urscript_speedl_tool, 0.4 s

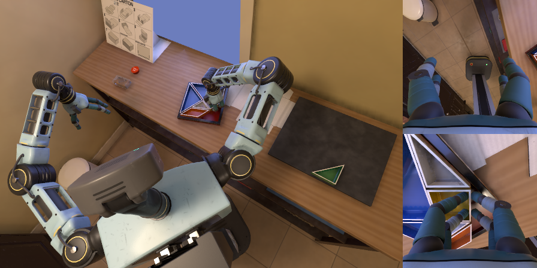R -65 927 580, -2 100 2, 52 2 -86, 2, tips 18 -9 130, 19 9 131, -19 9 131, -19 -9 131. L -560 694 432, 0 100 0, 88 0 47, 112, tips 19 66 131, 19 -66 131, -19 -66 131, -19 66 131. Base. Camera 963, -13 90 42, 99 15 0

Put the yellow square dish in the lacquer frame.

speedl(in_tool([0.000, -0.001, 0.001, 0.00, 0.00, 0.00]), a=5) # right
rq_move(232) # right
set_thumb([0.000, -0.007, 0.003]) # right
set_index([0.000, 0.006, 0.000]) # right
set_middle([0.000, 0.006, 0.000]) # right
set_ring([0.000, -0.009, 0.000]) # right
speedl(in_tool([0.000, 0.000, 0.000, 0.00, 0.00, 0.00]), a=5) # left
rq_move(0) # left
set_thumb([0.000, 0.000, 0.000]) # left
set_index([0.000, 0.000, 0.000]) # left
set_middle([0.000, 0.000, 0.000]) # left
set_ring([0.000, 0.000, 0.000]) # left
set_base([0.000, 0.000, 0.000])
